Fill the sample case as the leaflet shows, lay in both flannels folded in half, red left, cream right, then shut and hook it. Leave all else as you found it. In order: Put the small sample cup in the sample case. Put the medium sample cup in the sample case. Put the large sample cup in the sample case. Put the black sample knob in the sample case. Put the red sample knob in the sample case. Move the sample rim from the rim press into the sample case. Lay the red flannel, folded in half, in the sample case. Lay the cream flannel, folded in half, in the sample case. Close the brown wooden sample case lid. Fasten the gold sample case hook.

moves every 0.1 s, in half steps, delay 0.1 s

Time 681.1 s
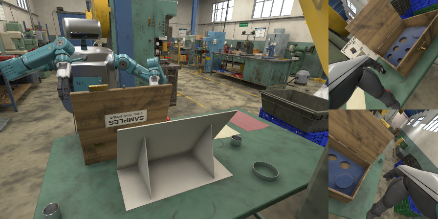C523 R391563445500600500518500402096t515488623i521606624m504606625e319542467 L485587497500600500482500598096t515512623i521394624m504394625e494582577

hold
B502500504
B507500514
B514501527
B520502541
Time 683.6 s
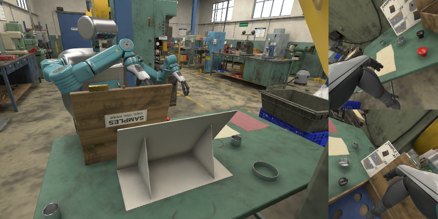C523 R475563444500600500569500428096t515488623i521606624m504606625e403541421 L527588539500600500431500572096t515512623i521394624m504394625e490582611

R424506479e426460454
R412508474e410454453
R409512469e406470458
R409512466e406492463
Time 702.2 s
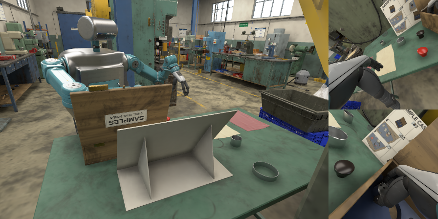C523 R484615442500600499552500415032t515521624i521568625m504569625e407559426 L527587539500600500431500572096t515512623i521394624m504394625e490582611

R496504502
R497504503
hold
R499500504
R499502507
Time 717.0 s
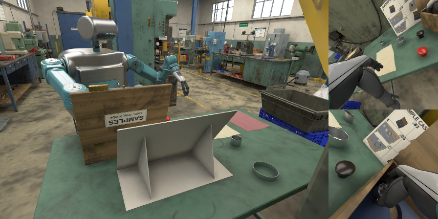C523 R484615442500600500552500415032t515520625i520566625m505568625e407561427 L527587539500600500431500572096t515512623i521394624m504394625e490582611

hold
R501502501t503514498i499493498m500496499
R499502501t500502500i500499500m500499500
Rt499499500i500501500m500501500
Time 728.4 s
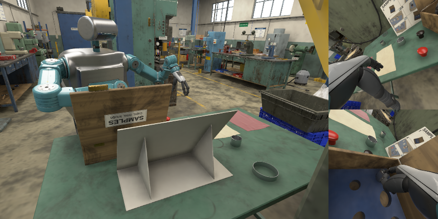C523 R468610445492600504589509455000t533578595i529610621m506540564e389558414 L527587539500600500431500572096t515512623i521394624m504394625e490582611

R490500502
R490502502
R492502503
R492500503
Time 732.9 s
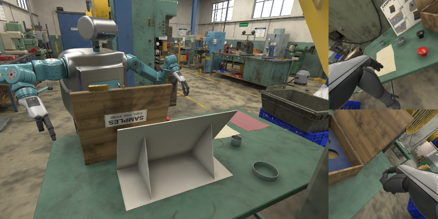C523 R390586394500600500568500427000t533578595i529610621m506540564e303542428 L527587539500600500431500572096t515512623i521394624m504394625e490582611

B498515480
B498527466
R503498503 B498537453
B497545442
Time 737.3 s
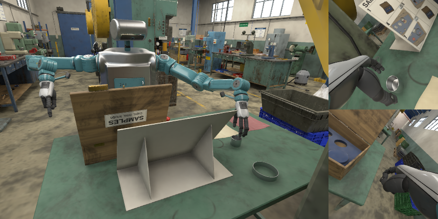C523 R366586447500600500521500402000t533578595i529610621m506540564e308542522 L593605442500600499503501600079t515500624i521406625m504406625e559566525

L500544492
L501540496
L501532499
L500524500
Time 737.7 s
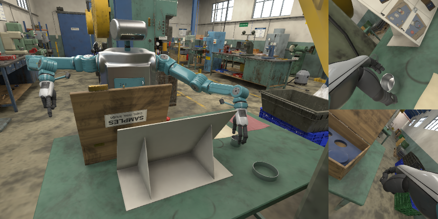C523 R366586447500600500521500402000t533578595i529610621m506540564e308542522 L593614440500600500503500600078t515500624i521407625m504407625e556567522

L500512500
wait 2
Lt500497500i500503500m500503500
Lt500495500i500505500m500505500
L500502500t500495500i500505500m500505500
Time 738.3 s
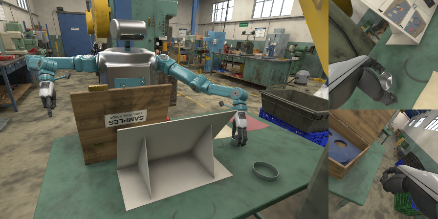C523 R366586447500600500521500402000t533578595i529610621m506540564e308542522 L593616440500600500503500600077t515499624i521408625m504407625e556568522

Lt500495500i500505500m500505500
Lt500495500i500505500m500505500
Lt500495500i500505500m500505500
Lt500495500i500505500m500505500
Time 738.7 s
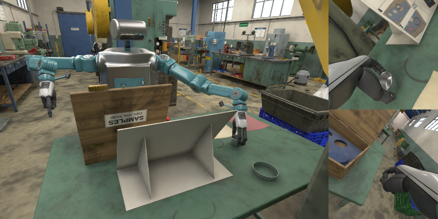C523 R366586447500600500521500402000t533578595i529610621m506540564e308542522 L593616440500600500503500600065t515493624i521414625m504413625e556568521

Lt500495500i500505500m500505500
Lt500495500i500505500m500505500
Lt500496500i500505500m500505500
Lt500496500i500505500m500505500
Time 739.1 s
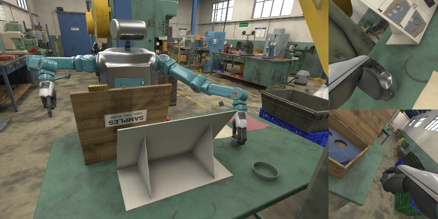C523 R366586447500600500521500402000t533578595i529610621m506540564e308542522 L593616440500600500503500600053t515488624i521420625m504419625e556568521

Lt500496500i500505500m500505500
Lt500496500i500505500m500505500
Lt500501500i500499500m500505500
Li500499500m500505500
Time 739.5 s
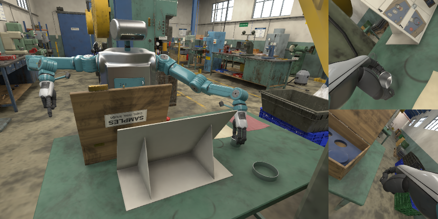C523 R366586447500600500521500402000t533578595i529610621m506540564e308542522 L593616440500600500503500600045t515485624i521424625m504425625e556568521

Lt500493499i500504499m500501499
Lt501484498i500510499m500502499
Lt501478496i500513497m500504498
Lt501481497i500512498
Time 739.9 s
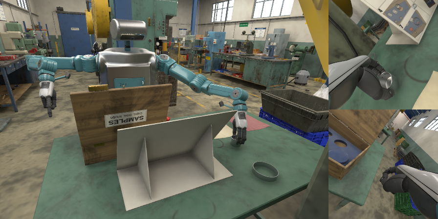C523 R366586447500600500521500402000t533578595i529610621m506540564e308542522 L593616440500600500503500600044t515485624i521425625m504426625e556568521

L500494500t501481496i499513497m500507498
L499472501t501481497
L496444504500502500500
L486424512500506500500
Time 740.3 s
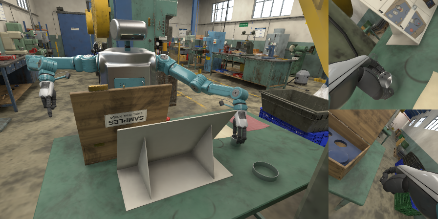C523 R366586447500600500521500402000t533578595i529610621m506540564e308542522 L593614440500600500503500600042t515483624i521425625m504427625e556568522

L473420518499510501500
L455430529499510501500
L437442537500512500500
L424454542501512501500
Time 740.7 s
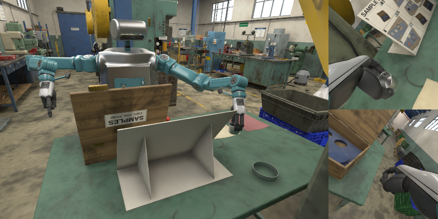C523 R366586447500600500521500402000t533578595i529610621m506540564e308542522 L587598444500600499508501600042t515484624i521426625m504427625e560568528

L417460541501512501500
L412466534501512501500
L411468527500512503500e508506524
L409472520500514503500
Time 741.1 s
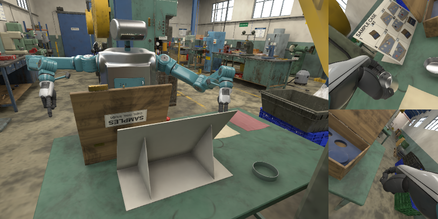C523 R366586447500600500521500402000t533578595i529610621m506540564e308542522 L570590452501600499517500599042t515484624i521426625m504427625e564572538

L406478514501514501500
L404484507501516501500
L400488503500516503500
L400490500500514503500
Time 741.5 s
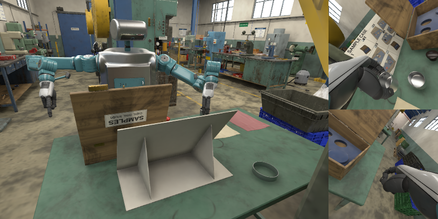C523 R366586447500600500521500402000t533578595i529610621m506540564e308542522 L551585456501600500527500596042t515484624i521426625m504427625e563573538

L402490500501514501500
L402492497500514500500
L401496496500514500500
L402496492500514503500
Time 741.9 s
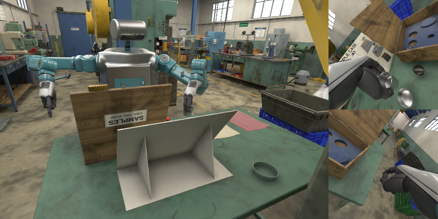C523 R366586447500600500521500402000t533578595i529610621m506540564e308542522 L530583456501600500537500593042t515484624i521426625m504427625e559576532

L403498488501514501500
L404498483500514500500
L403500479500514500500
L407502472499512501500
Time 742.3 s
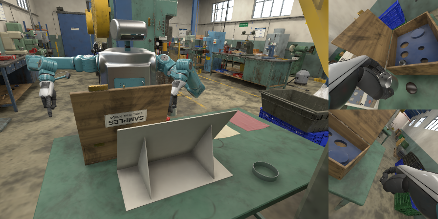C523 R366586447500600500521500402000t533578595i529610621m506540564e308542522 L509583454501600500546500589042t515484624i521426625m504427625e551577522

L412504466499512501500
L412504460500512500500
L413504456500512500500
L414506454499512501500
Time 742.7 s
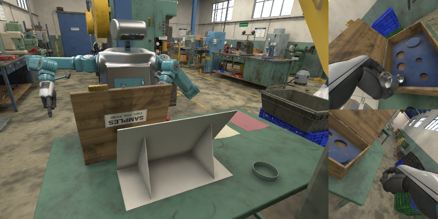C523 R366586447500600500521500402000t533578595i529610621m506540564e308542522 L487583446501600500555499584042t515484624i521426625m504427625e536576508

L420510457499510501500
L436526463499506501500
L451540471
L465544479
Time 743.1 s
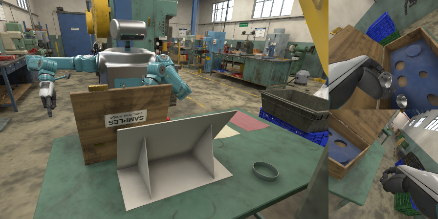C523 R366586447500600500521500402000t533578595i529610621m506540564e308542522 L473586438500600500560500580042t515484624i521426625m504427625e527575503

L474534484
L485520492
hold
hold
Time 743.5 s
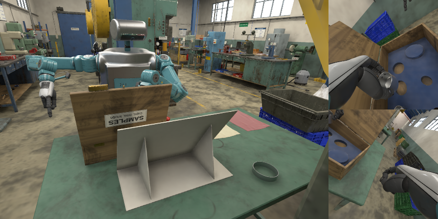C523 R366586447500600500521500402000t533578595i529610621m506540564e308542522 L467594435500600500560500580042t515484624i521426625m504427625e522577502

hold
hold
L500512500
L499528499
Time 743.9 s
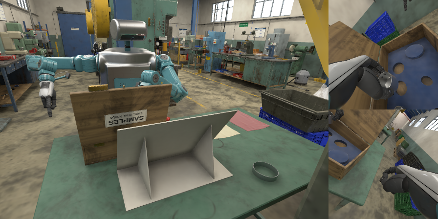C523 R366586447500600500521500402000t533578595i529610621m506540564e308542522 L467594435500600500560500580042t515484624i521426625m504427625e523577502

L499540499
L499544499
L500540500
L500534500499500499500
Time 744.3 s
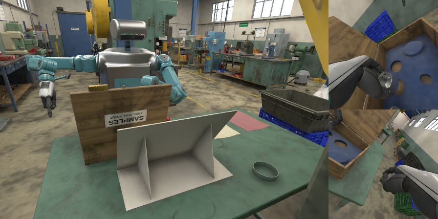C523 R366586447500600500521500402000t533578595i529610621m506540564e308542522 L466602435500600500560500580042t515484624i521426625m504427625e522582505

L500528500
L499524499
hold
hold
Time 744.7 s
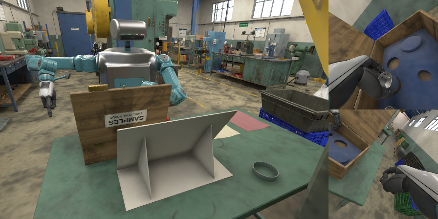C523 R366586447500600500521500402000t533578595i529610621m506540564e308542522 L466608434500600499560500580042t515484624i521426625m504427625e522584506

hold
L500500500
hold
L499504501
L496506502501500501500t502480497i500513498m500506499
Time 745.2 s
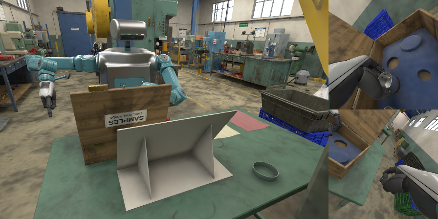C523 R366586447500600500521500402000t533578595i529610621m506540564e308542522 L466608434500600499560501580042t515484624i521426625m504427625e522584506

L496508502
L497508500
L500510500
L500510500
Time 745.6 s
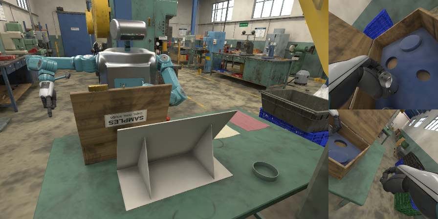C523 R366586447500600500521500402000t533578595i529610621m506540564e308542522 L466610435500600500560500580042t515483625i521425625m504427625e522585507

L500510500
L500510500
L499512501
L500510500
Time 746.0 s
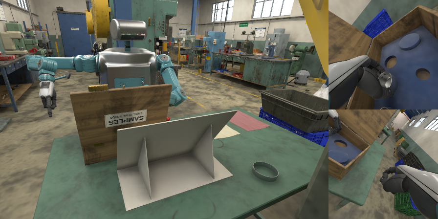C523 R366586447500600500521500402000t533578595i529610621m506540564e308542522 L466612435500600500560500580042t515483625i521426626m504427625e522586507

L500508500
L500508500
L499510499
L499510499
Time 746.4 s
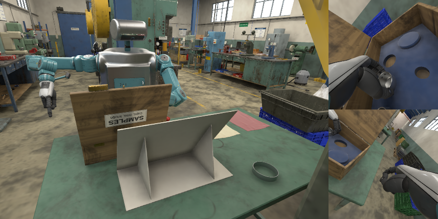C523 R366586447500600500521500402000t533578595i529610621m506540564e308542522 L466614434500600500560500580042t515483625i521426625m504427625e522586508

L500510500
L500512500
L500500500
hold
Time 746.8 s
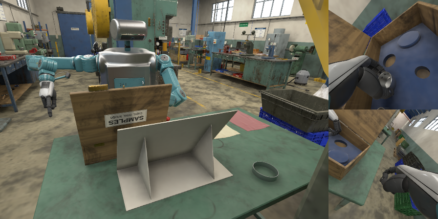C523 R366586447500600499521500402000t533578595i529610621m506540564e308542522 L466614434500600500560500580042t515484625i521426625m504427625e521587508

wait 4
Lt502487498i499509498m501504499
L497502500t500497500i500502500m500501500
Lt500501500i500499500m500499500
Lt500501500i500498500m500498500
Lt500501500i500498500m500498500
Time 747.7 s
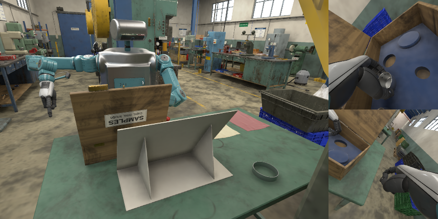C523 R366586447500600500521500402000t533578595i529610621m506540564e308542522 L466614434500600500560500580044t514485625i521425626m504427626e521587508

L500500500t500502500i500497500m500497500
Lt501506500i500493500m500492500
Lt501511500i500489500m500488500
Lt501507500
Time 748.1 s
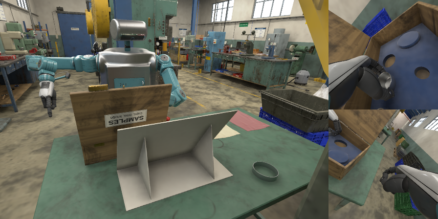C523 R366586447500600500521500402000t533578595i529610621m506540564e308542522 L465615434500600500560500580051t514488625i521421626m504423626e521587508

Lt500503500i500495500
hold
hold
L500474500
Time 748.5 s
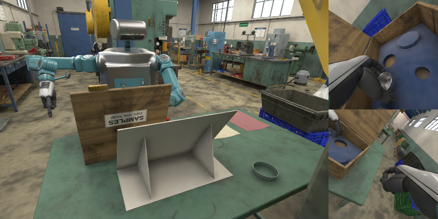C523 R366586447500600500521500402000t533578595i529610621m506540564e308542522 L465614434500600500560500580067t515494625i521413626m504413626e521587508

L500444500501500499500
L504422501
L512416505i500499500m500499500
L525414514500498500500
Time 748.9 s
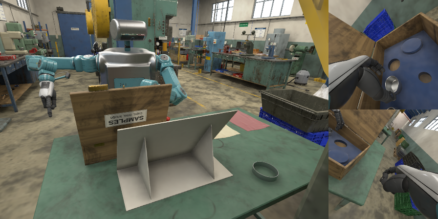C523 R366586447500600500521500402000t533578595i529610621m506540564e308542522 L466602435500600500560500580067t515494625i521413626m504413626e522582505

L541422524500496500500t500503500i500496500m500496500
L561446534500492500500
L577470540500486500500t500504500i500497500
L583486543501486501500t500504500i500497500m500497500
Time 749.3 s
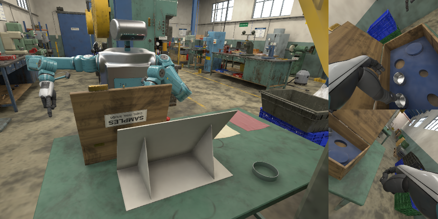C523 R366586447500600500521500402000t533578595i529610621m506540564e308542522 L479588441500600499555500584073t515497625i521409626m504409626e532578507

L583492543503488500500t500504500i500496500m500496500
L584496539501488499500t500504500i500496500m500495500
L587498536501488499500t500504500i500496500
L589500533501488499500m500497500
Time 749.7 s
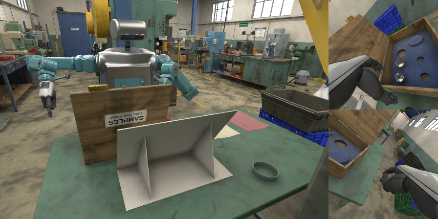C523 R366586447500600500521500402000t533578595i529610621m506540564e308542522 L497586450500600500547500588083t515502625i521404626m504404626e544579516

L588504531500488500500t500502500i500498500
L586514527501486501500
L588524526501488501500t500501500i500499500m500498500
L586534524501488499500
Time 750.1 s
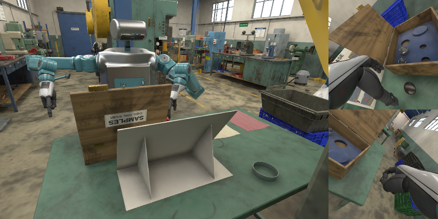C523 R366586447500600500521500402000t533578595i529610621m506540564e308542522 L513588455500600500539500592086t515504625i521402626m504403626e552580525

L583538522501488499500t500501500i500499500
L575536519500488500500
L562534518500490500500t500501500
L547530513
